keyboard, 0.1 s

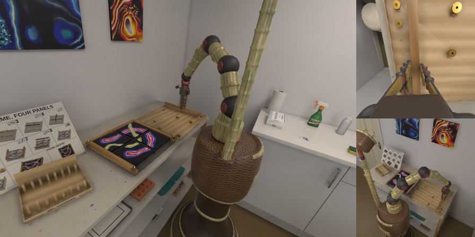R 99 589 1431, -1 100 0, -53 -1 -85, 23. Base. Camera 1515, 5 45 89, 99 -10 0

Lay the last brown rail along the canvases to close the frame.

> a3 r17 s9 q1 x11
